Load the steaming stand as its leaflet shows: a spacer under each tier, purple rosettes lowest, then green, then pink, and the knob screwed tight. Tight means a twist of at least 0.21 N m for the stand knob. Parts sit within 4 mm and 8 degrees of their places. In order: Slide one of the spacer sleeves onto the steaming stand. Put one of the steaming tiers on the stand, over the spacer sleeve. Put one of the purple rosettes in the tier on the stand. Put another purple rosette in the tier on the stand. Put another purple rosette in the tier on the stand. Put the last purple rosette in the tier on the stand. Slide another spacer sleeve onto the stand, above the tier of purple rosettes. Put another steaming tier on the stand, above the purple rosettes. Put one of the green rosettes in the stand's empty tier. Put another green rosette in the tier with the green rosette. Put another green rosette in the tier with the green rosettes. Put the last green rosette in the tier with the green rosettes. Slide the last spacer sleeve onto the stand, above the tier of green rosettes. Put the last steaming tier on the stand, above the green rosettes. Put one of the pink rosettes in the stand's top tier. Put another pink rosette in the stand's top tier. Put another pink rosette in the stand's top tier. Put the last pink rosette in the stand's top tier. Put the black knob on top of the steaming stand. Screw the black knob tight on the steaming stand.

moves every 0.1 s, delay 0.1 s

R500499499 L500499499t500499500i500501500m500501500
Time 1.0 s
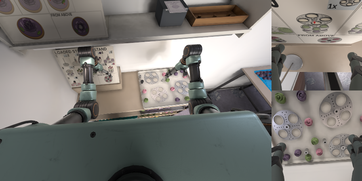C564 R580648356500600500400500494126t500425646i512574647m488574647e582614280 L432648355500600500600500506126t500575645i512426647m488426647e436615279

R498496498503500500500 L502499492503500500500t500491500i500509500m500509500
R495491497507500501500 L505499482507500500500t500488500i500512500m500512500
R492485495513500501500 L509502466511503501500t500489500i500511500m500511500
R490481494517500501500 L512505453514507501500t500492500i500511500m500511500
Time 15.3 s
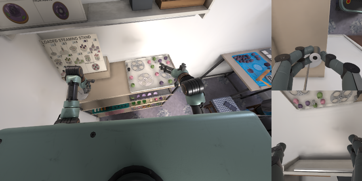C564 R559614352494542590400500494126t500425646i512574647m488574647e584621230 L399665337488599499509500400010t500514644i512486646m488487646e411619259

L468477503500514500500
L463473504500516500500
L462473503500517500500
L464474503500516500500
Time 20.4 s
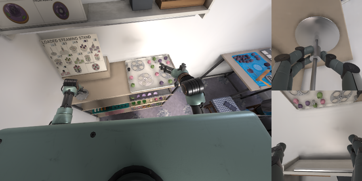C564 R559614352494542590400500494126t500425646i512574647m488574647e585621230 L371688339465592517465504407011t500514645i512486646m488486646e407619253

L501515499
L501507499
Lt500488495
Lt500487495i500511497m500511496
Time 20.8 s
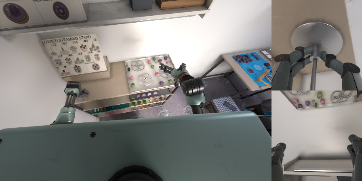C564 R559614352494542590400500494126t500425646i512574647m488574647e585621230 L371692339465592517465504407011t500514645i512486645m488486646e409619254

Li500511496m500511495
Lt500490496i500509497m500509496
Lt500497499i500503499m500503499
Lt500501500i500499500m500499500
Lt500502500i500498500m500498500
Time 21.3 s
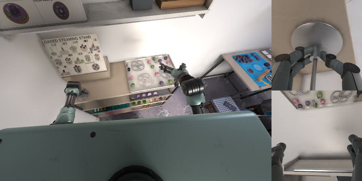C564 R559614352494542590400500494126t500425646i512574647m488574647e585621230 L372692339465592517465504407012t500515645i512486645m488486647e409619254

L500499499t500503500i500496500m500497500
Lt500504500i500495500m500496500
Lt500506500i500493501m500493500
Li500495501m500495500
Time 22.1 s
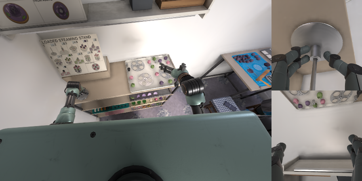C564 R559614352494542590400500494126t500425646i512574647m488574647e585621230 L371692339465592517464504407028t500523645i512478646m488478647e409619254

L502479499
L509472502499501498500
L518470505497503495500
L529477511495504491500
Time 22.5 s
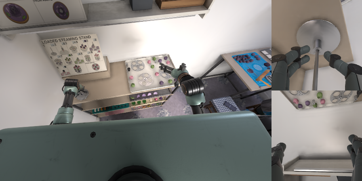C564 R559614352494542590400500494126t500425646i512574647m488574647e585621230 L374684340466593517464503407028t500524645i512478646m488478647e407619252

L539486514494505488500
L546491517493506487500
L547493516493506487500
L546492516493506488500
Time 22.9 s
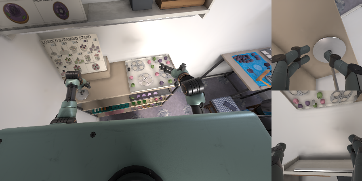C564 R559614352494542590400500494126t500425646i512574647m488574647e585621230 L392678346485598509456502410028t500524645i512478646m488478647e413618262

L544492515493505488500
L534494512494504490500
L525495508495503493500
L512497503
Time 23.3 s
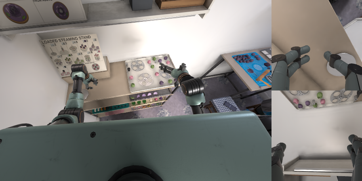C564 R559614352494542590400500494126t500425646i512574647m488574647e585621230 L407676351499600501451500413028t500524645i512478646m488478647e419616272

L505498501
hold
hold
hold
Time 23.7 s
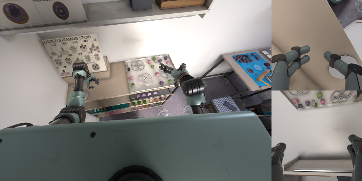C564 R559614352494542590400500494126t500425646i512574647m488574647e585621230 L409676352499600500450500413028t500524645i512478646m488478647e420616273

hold
L499499499
hold
L499499499
hold
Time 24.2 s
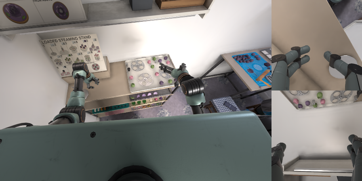C564 R559614352494542590400500494126t500425646i512574647m488574647e585621230 L408676352499600500451500413028t500524645i512478646m488478647e420616273

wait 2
B500498497
B501494487
B503487472
L503499500500501500500 B504479457
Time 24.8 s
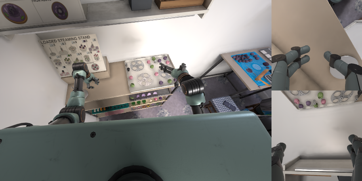C564 R560613352495542590400500494126t500425646i512574647m488574647e587621229 L409676352500600500451500413028t500524645i512478646m488478647e423616274

B505472445
B506467434
B506464428
B506463424
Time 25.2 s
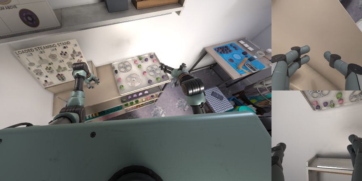C564 R560614352494542590400500494126t500425646i512574647m488574647e588621228 L409676352500600500450500414028t500524645i512478646m488478647e424616275

B505463423
B505464425
B505467432
L499499498 B505471440
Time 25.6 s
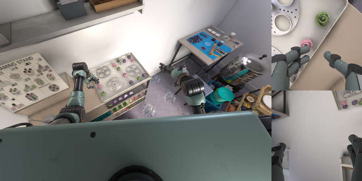C564 R559614352494542590400500494126t500425646i512574647m488574647e587621228 L408676351500600500450500414028t500524645i512478646m488478647e423616275

B504477453
B503483466
B502491481
hold
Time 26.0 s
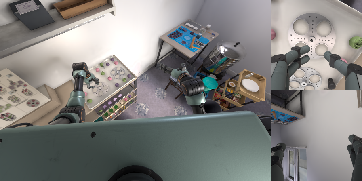C564 R559614352494542590400500493126t500425646i512574647m488574647e584621229 L408676351499600500450499414028t500524645i512478646m488478647e419616273

hold
hold
hold
hold
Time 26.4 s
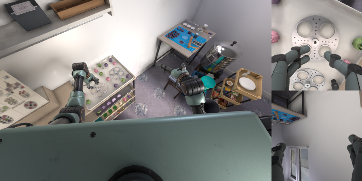C564 R559613352494542590400500494126t500425646i512574647m488574647e585621230 L408676352500600500450500414028t500524645i512478646m488478647e421616273

hold
hold
hold
hold
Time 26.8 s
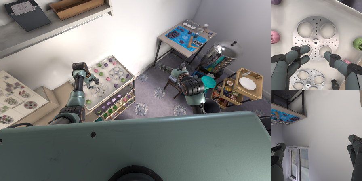C564 R559614352494542590400500494126t500425646i512574647m488574647e584621230 L408676352500600500450500414028t500524645i512478646m488478647e420616273

hold
L501508499
L502518500
L503528501
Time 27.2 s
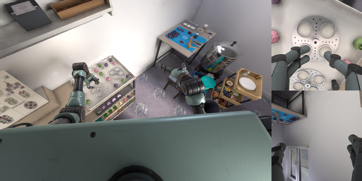C564 R559614352494542590400500494126t500425646i512574647m488574647e585621230 L408677352500600500450500414028t500524645i512478646m488478647e420616273

L502532501
L502529500
L501523499
L500515499
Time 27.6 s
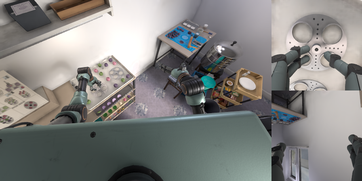C564 R559614352494542590400500494126t500425646i512574647m488574647e585621230 L409691352500600500450500414028t500524645i512478646m488478647e423615276

L500510499
hold
hold
Li500498501m500498501
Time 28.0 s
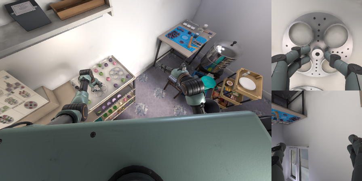C564 R559614352494542590400500494126t500425646i512574647m488574647e584621230 L409694353500600501450500414027t500524645i512479646m488479646e423615277

hold
Lt500497500i500502501m500502501
Lt500496501i500503501m500503501
Li500504501m500503501
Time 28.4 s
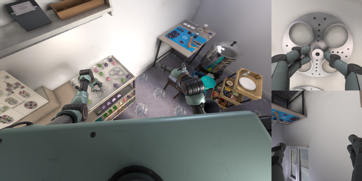C564 R559614352494542590400500494126t500425646i512574647m488574647e584621230 L409694353500600501450501414024t500522646i512481647m488480646e423615277

Lt500501500i500505500m500504500
Lm500505500
hold
Lt500494499i500503499m500502500
Lt500485495i500509496m500507497
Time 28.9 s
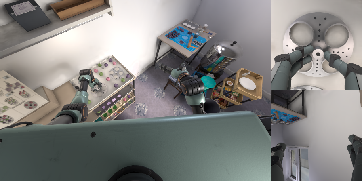C564 R559614352494542590400500494126t500425646i512574647m488574647e584621230 L409694353500600501450501414022t500523646i512485647m488483646e423615277

Lt500477491i500515494m500513495
Lt500478490i500517492m500514494
L500498499i500519492m500513495
L500490499
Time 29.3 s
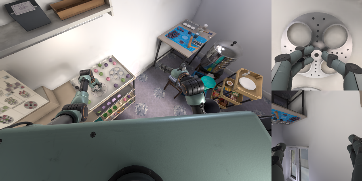C564 R559614352494542590400500494126t500425646i512574647m488574647e585621230 L409695352500600500450500414014t500517644i512486646m488487645e423615277

L500479499500501500500
L497468498500502500500
L494461495500504500500
L488458491500508500500
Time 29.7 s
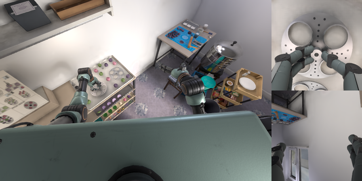C564 R559614352494542590400500494126t500425646i512574647m488574647e585621229 L409686352500600500448500415013t500517644i512486646m488487645e421616273

L482457488500512500500
L478457485500514500500
L477457485500514500500
L477457485499515500500
